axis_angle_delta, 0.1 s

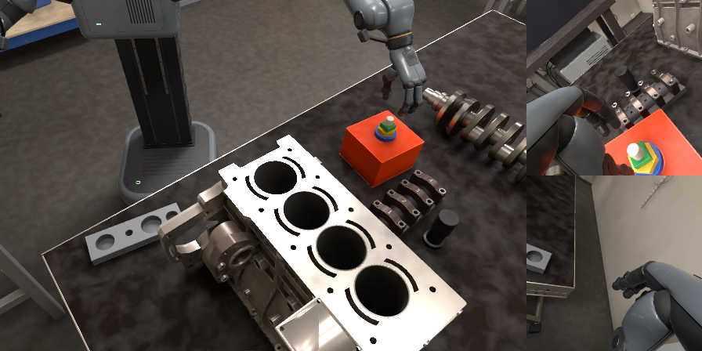R 543 -251 947, 0 0 -100, 100 0 0, 96, tips 17 -13 122, 29 106 123, 6 107 125, -18 107 121. L 468 704 914, 3 -3 -100, -90 -45 -1, 49, tips 16 -14 124, 27 -79 125, 6 -80 125, -13 -41 62. Camera 1214 274 1568, -63 8 -77, 10 100 3

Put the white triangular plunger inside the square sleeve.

right position: 0.0 0.0 0.0
left position: -2.3 0.5 2.3; rotation: -0.79 0.55 -0.28 0.2; gripper: 5.2; thumb: 0.0 0.2 0.0; index: 0.0 -0.2 0.0; middle: 0.0 -0.2 0.0; ring: 0.0 0.1 0.4
